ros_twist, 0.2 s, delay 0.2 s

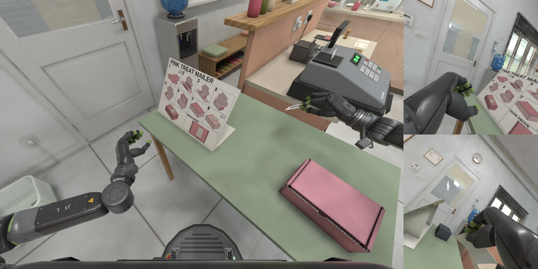R 526 -395 225, 58 58 -57, 41 40 82, 0, tips 15 41 124, 21 53 126, 4 54 125, -12 50 122, -28 50 110. L 429 217 156, 83 -40 -38, -54 -73 -41, 28, tips 15 -25 124, 21 -68 125, 4 -68 125, -13 -69 121, -27 -71 109. Base. Head 0 49. Camera 78 -3 604, 63 0 -77, 0 -100 0

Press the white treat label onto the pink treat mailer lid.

right_twist: {linear: {x: 0.001, y: 0.002, z: 0.000}, angular: {x: 0.00, y: 0.00, z: 0.00}}
right_gripper: {position: 0.000}
right_thumb: {thumb_x: 0.000, thumb_y: 0.000, thumb_z: 0.000}
right_index: {index_x: 0.000, index_y: 0.000, index_z: 0.000}
right_middle: {middle_x: 0.000, middle_y: 0.000, middle_z: 0.000}
right_ring: {ring_x: 0.000, ring_y: 0.000, ring_z: 0.000}
right_little: {little_x: 0.000, little_y: 0.000, little_z: 0.000}
left_twist: {linear: {x: 0.000, y: 0.000, z: 0.000}, angular: {x: 0.00, y: 0.00, z: 0.00}}
left_gripper: {position: 0.028}
left_thumb: {thumb_x: 0.000, thumb_y: 0.000, thumb_z: 0.000}
left_index: {index_x: 0.000, index_y: 0.000, index_z: 0.000}
left_middle: {middle_x: 0.000, middle_y: 0.000, middle_z: 0.000}
left_ring: {ring_x: 0.000, ring_y: 0.000, ring_z: 0.000}
left_little: {little_x: 0.000, little_y: 0.000, little_z: 0.000}
cmd_vel: {linear: {x: -0.056, y: -0.022}, angular: {z: -0.19}}
head: {pan: 0.00, tilt: 0.00}
